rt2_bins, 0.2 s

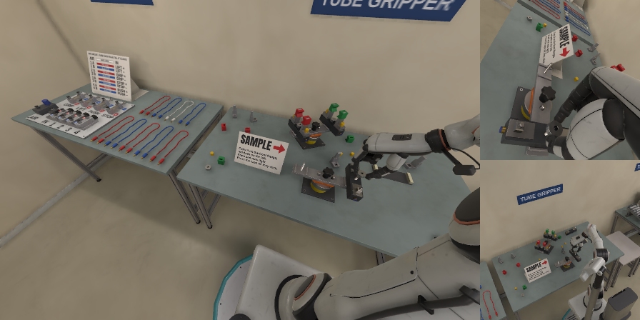R 514 -103 165, 0 1 -100, 33 94 1, 13, tips 21 41 176, 22 86 178, 9 64 89, -15 61 80, -31 59 72. Base. Camera 13 185 643, 61 25 -76, 38 -93 0

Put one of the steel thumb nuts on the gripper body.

0 129 129 124 127 130 128 255 128 128 128 128 128 128 128 128 128 128 128 128 128 128 128 128 128 128
